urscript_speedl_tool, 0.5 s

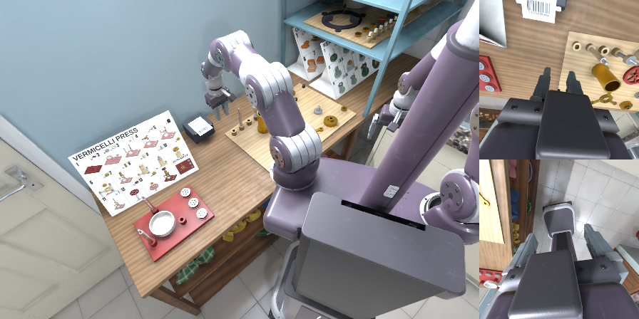R 428 704 585, 0 100 0, 91 0 -42, 94. L -166 750 827, 0 100 -1, 80 0 60, 34. Base. Camera 948, -9 79 60, 99 12 0

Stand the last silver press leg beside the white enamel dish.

speedl(in_tool([0.001, 0.000, 0.000, 0.00, 0.00, 0.00]), a=5) # right
rq_move(0) # right
speedl(in_tool([0.047, 0.187, 0.025, 0.00, 0.00, 0.26]), a=5) # left
rq_move(163) # left
set_base([0.000, 0.000, 0.000])
